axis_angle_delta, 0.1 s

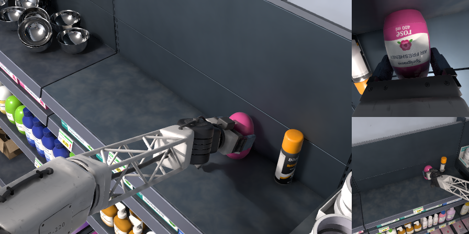R 791 136 82, 91 0 -42, 0 100 0, 83. Camera 43 -407 956, 51 54 -67, 74 -68 2

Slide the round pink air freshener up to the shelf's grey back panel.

position: 0.0 0.0 0.0; rotation: 0.19 -0.98 0.03 0.2; gripper: 9.4
